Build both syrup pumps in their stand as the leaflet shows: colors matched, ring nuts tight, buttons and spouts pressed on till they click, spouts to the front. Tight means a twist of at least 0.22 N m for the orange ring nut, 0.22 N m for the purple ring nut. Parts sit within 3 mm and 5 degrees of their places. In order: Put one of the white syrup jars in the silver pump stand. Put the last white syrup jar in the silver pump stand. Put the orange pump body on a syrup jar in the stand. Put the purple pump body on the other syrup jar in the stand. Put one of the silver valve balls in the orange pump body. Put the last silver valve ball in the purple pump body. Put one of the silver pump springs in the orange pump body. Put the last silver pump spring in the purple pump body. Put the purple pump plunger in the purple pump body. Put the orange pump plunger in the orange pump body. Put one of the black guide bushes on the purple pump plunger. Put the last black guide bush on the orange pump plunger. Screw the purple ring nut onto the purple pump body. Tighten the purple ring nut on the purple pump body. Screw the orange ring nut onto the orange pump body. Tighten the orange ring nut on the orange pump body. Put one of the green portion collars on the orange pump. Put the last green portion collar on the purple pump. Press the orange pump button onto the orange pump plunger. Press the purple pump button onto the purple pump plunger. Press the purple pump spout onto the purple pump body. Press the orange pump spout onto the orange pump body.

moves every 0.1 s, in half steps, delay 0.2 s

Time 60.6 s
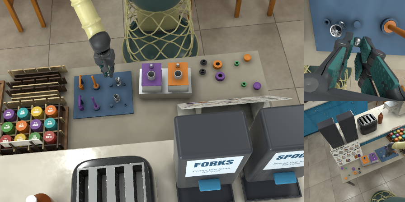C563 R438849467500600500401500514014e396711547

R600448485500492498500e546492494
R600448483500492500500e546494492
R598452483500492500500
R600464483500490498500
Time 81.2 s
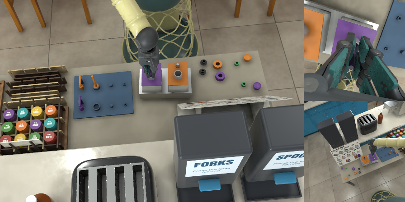C563 R482829451500600500400500501008e422712537

hold
R502500500500500500515
hold
hold
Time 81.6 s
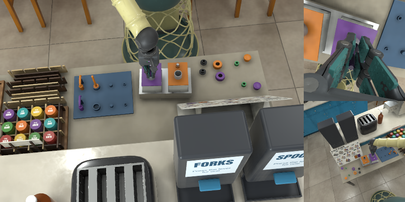C563 R482829451500600500400500501012e422712537

hold
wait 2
R498454500e486490516
R492416500e476482532
R456432504e460484534
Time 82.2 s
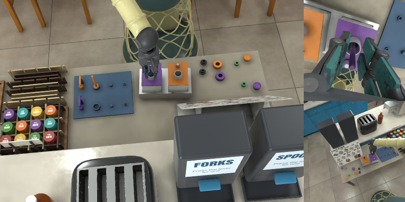C563 R482828451500600500400500501024e421711539

R420476504e442492526
R400508503e432498520
R398522505e432504516
R402528507e436508514
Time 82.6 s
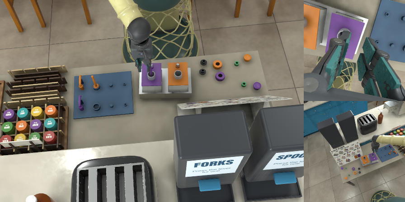C563 R470817452500600500400500501024e410709545

R404534507e440510512
R402538505e442512510
R402536505e442514510
R404534505e442514512
